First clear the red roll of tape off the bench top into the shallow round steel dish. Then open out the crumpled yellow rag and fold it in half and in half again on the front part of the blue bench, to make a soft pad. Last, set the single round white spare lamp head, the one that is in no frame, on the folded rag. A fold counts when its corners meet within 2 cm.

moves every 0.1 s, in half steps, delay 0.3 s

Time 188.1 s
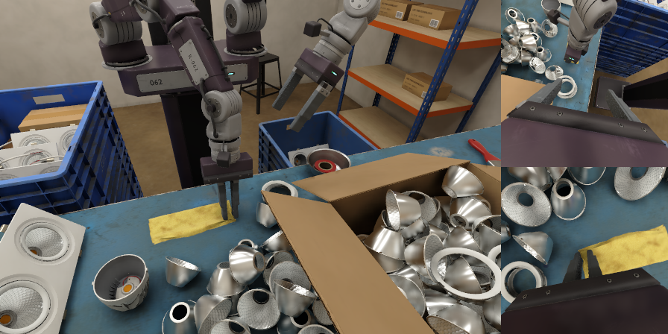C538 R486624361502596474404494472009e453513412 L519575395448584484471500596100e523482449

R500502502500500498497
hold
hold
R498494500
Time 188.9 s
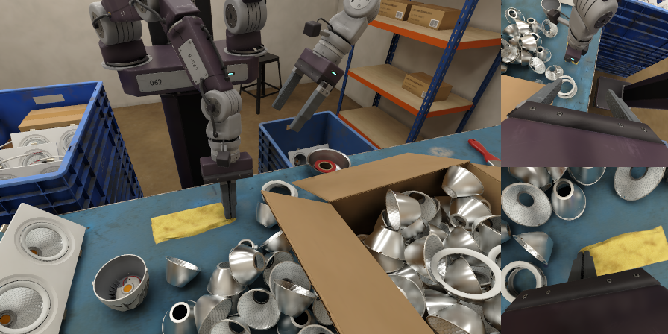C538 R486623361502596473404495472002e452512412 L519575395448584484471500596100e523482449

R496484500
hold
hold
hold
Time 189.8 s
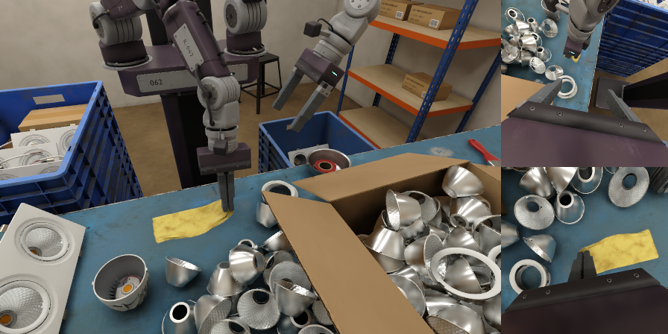C538 R485617361502596473404495472002e451508413 L519575395448584484471500596100e523482449

R457464488507496485500
R442460483507496483500
R430462480507496483500
R422472477507496485500
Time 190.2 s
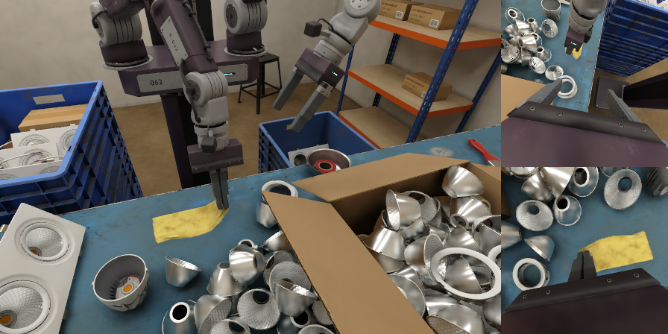C538 R479612359510597477405502470002e444501411 L519575395447584484471500596100e523482449

R419486475507494485500
R421506475507494485500
R426522477507496485500
R436538482505496488500
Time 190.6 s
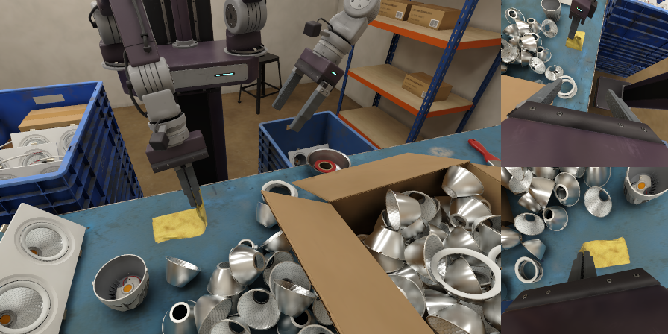C538 R464606354522596482407515467002e430495407 L519575395447584484471500596100e523482449

R446548485503496490500
R461548489501498494500
R475542494502498496500
R488530499
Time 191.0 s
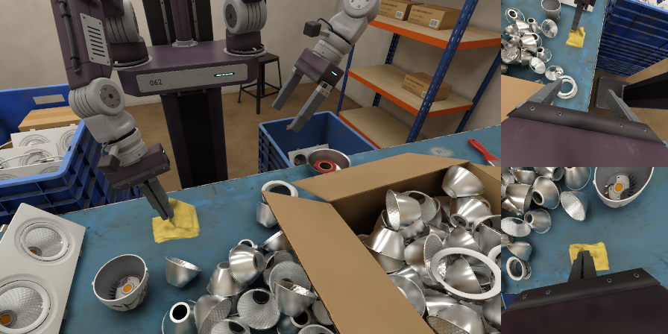C538 R450613350532594487410526465002e419501400 L518575395448584484471500596100e523482449

R494518501
R496508502
hold
hold
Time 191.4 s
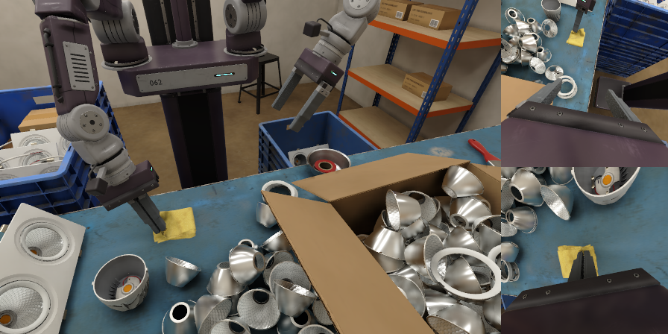C538 R447621349534593488411528465002e417507396 L518575395448584484471500596100e523482449

hold
R500498502500500500512
hold
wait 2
R496500500498500502500
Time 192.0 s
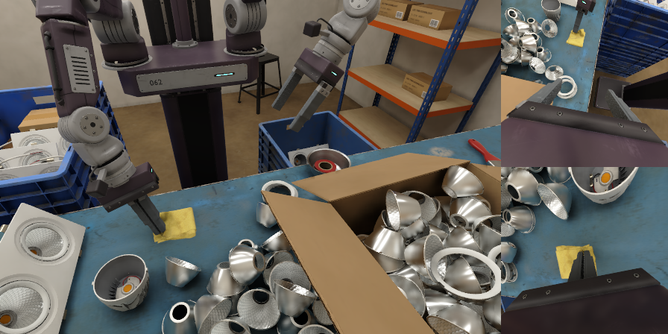C538 R447621349533593488410527465002e417507396 L518575395448584484471500596100e523482449

R492502497497500506500
R485504491493500515500
R477506488490500525500
R477506486488500527500
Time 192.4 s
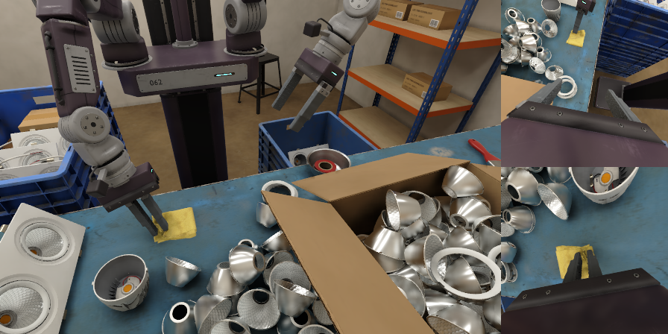C538 R446621349532594487410526465014e417507396 L518575395448584484471500596100e523482449

R483504487492500521500
R490490497495500512500
R490468505
R493464509
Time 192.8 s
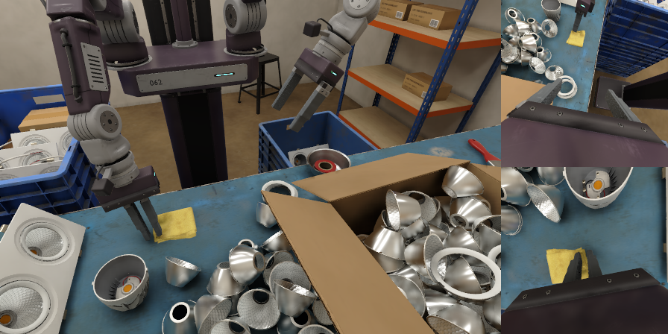C538 R442623346517597481407509463014e421507397 L518575395448584484471500596100e523482449

R495480507
hold
hold
hold
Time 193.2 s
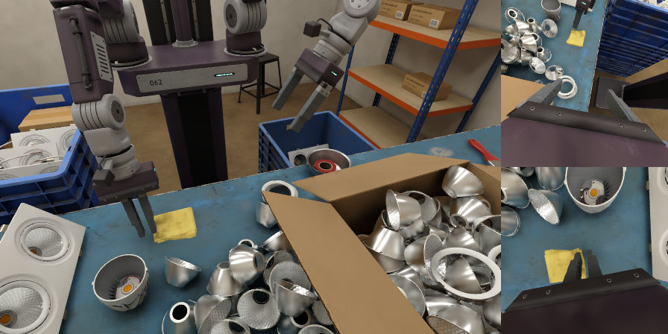C538 R441618346514597479407505463014e421502399 L518575395448584484471500596100e523482449

hold
R514488505506498503486
R529480507513498509500
R539488509517498515500
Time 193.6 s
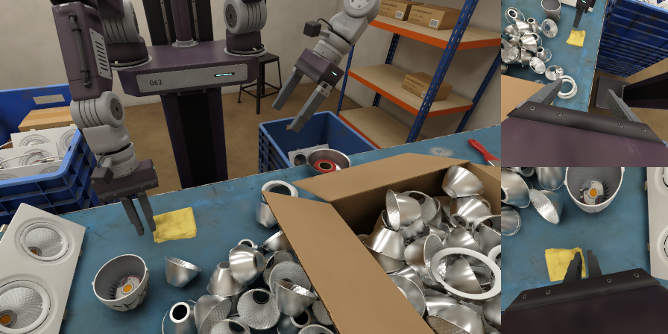C538 R441618346514597480407505463014e421502399 L518575395448584484471500596100e523482449

R543504508517498515500
R535518507515498513500
R518526502513498509500
R500526498
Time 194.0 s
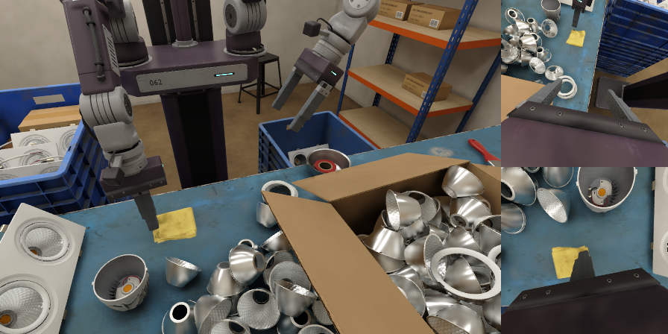C538 R447616347507599489407502462000e428507399 L518575395448584484471500596100e523482449

R485522493
R477516490
R477510490
R483506493
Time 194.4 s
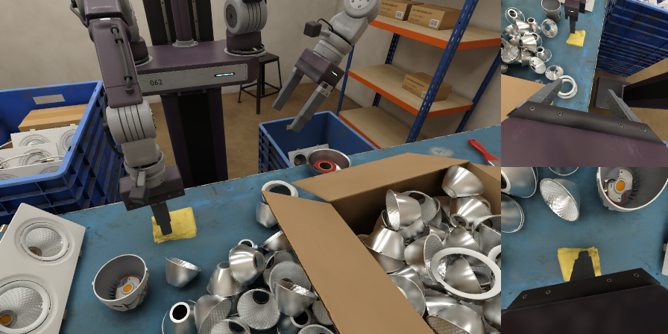C538 R450621347501600497408500461000e430515397 L519575395448584484471500596100e523482449

R488506495
hold
hold
R498484500
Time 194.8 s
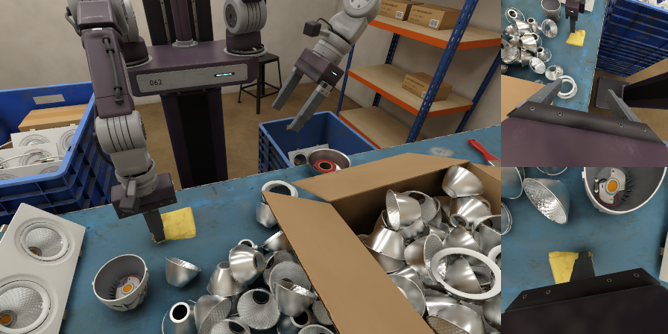C538 R446623345502600497408500461000e428517396 L518575395448584484471500596100e523482449

R496466498498500500500
R483444489492502499500
R470430483488506495500
R466434481485508493500
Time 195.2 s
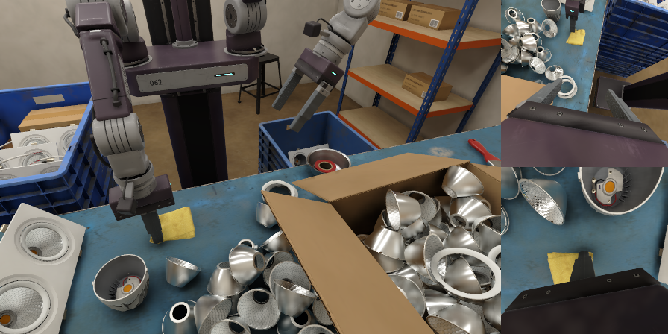C538 R446622344502600496408500461000e427515396 L518575395448584484471500596100e523482449

R470450483488506495500
R483474491
R494492499498502500500
hold
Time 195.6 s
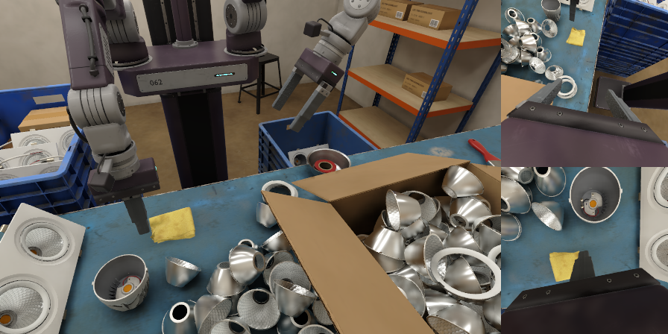C538 R440609341505599487406500465000e422503399 L518575395447584484471500596100e523482449

hold
hold
R498498502
R505506508502500500500
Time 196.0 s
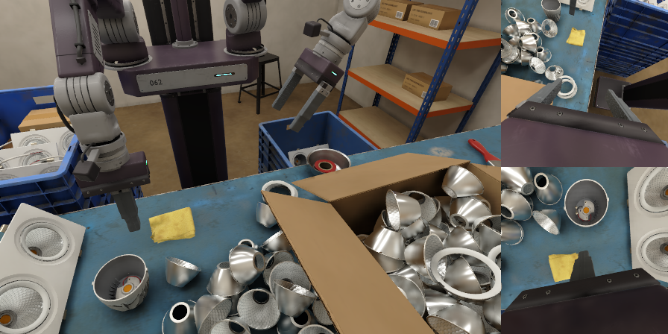C538 R439607340505599485406500466000e422502400 L519575395448584484471500596100e523482449

R518522517508502501500
R528536526512506505500
R535544531514508505500
R531546529512506503500
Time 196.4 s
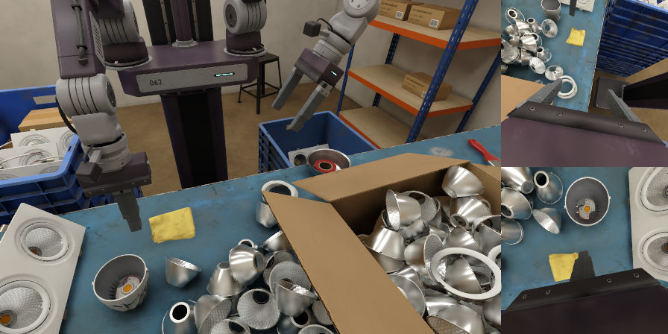C538 R441609341505599488406500467000e423504399 L518575395448584484471500596100e523482449

R520544520
R509538511502502502500
R503528506
R502516504
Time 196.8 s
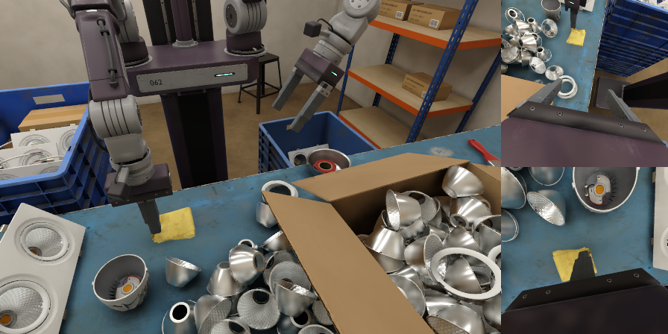C538 R447619346501600496404500471000e428512397 L519575395448584484471500596100e523482449

R506506501
R510500501
R512498501
R510498501
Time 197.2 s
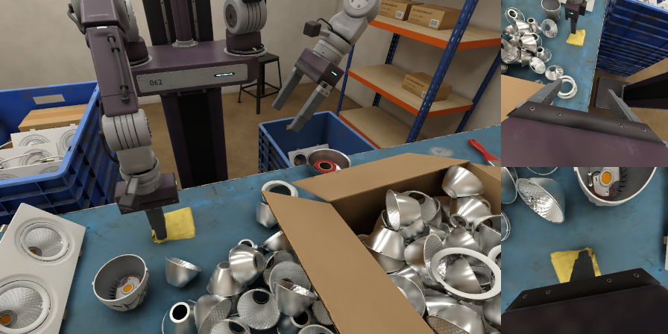C538 R448623347500600497404499471000e430516397 L518575395448584484471500596100e523482449

hold
R500494502
R498484502
R492466497498502498500
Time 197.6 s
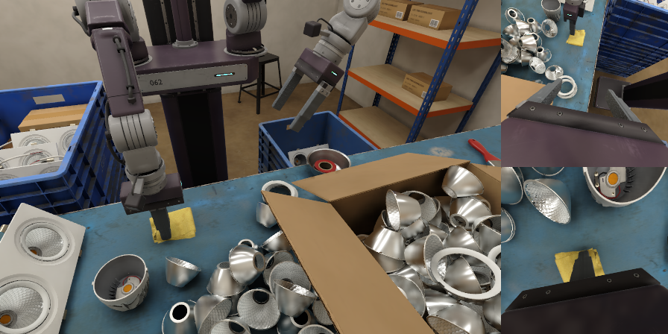C538 R450623347500600496404499471000e431517397 L519575395448584484471500596100e523482449

R483448487494506497500
R472436480488510497500
R461432473484516497500
R461440471484516495500
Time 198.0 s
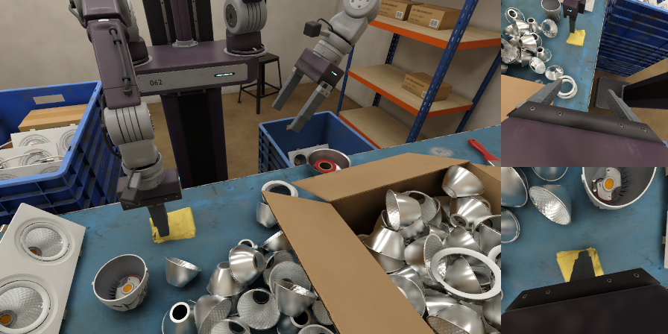C538 R449617345502600494404500473000e429511398 L519575395448584484471500596100e523482449

R470458479486512497500
R483476487492508499500
R491490495
hold
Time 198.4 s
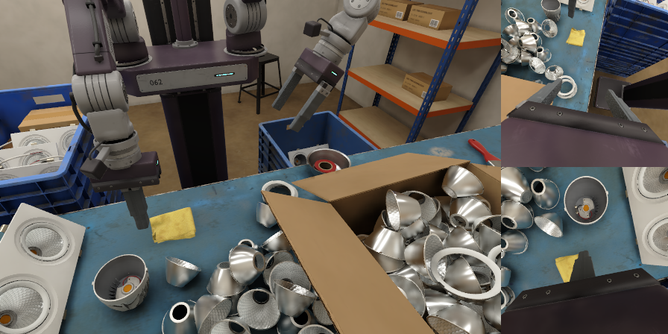C538 R442605340503598483401500483000e424500401 L518575395448584484471500596100e523482449

R498498502
hold
R500496500498502500540
R500494496496504500540
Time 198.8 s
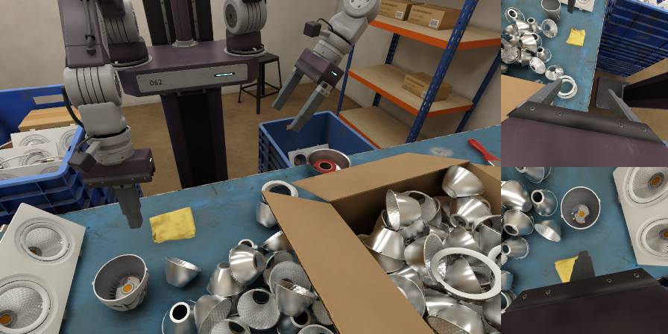C538 R441604339503598481401500485000e423500401 L518575395448584484471500596100e523482449

R501490490492508499540
R502486482488516499540
R501482472484522499540
R502482460480528500540
R504488449478530500538
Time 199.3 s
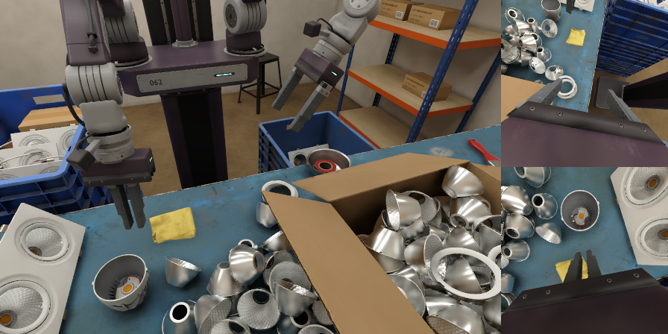C538 R441603337502597477401500489040e424499402 L518575395448584484471500596100e523482449

R505496441480530502500
R503502442482524502500
R501506448486518501500
R499506462490512501500
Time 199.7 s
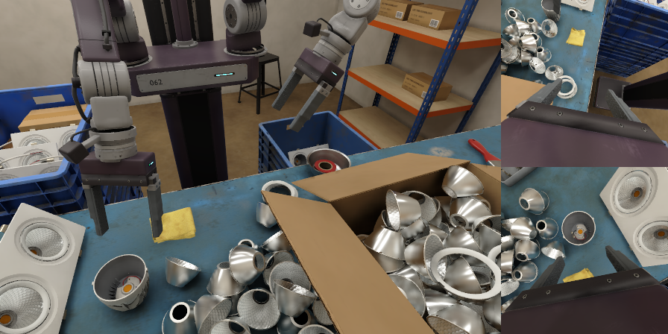C538 R442600328496593464400500510106e427502402 L518575395448584484471500596100e523482449

R498506476494508501500
R499504488
R498502496
R498500500
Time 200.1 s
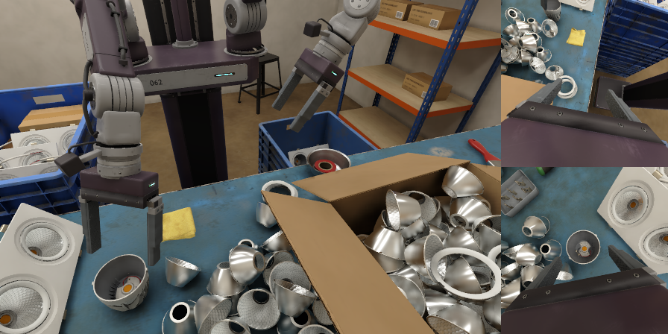C538 R442601318490590458402500522106e429509399 L519575395448584484471500596100e523482449

hold
hold
R498506498
R495514492
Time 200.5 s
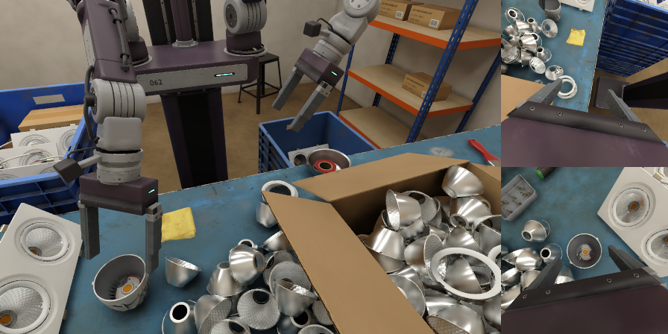C538 R442602317490590457403500523106e429510398 L518575395448584484471500596100e523482449

R495524488
R495530484
R495532484
R495530486
R495522490
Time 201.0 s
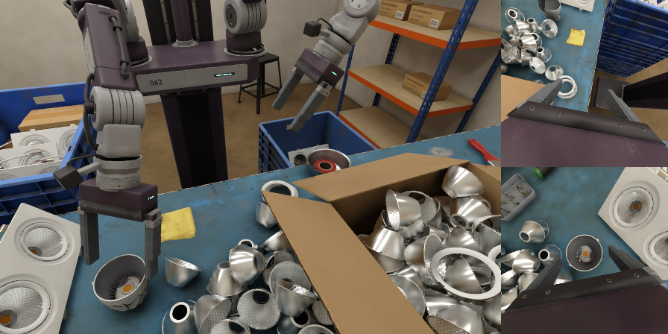C538 R441606315490590458403500523106e429516396 L518575395448584484471500596100e523482449

R498512496
hold
R498498500
hold
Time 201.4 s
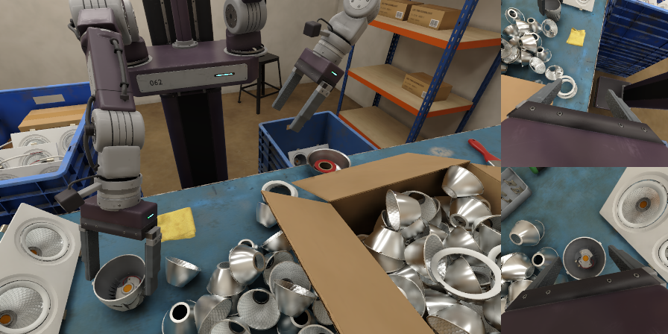C538 R441612312490590458403500523106e428523395 L518575395448584484471500596100e523482449

hold
hold
R500498502500500500494
hold
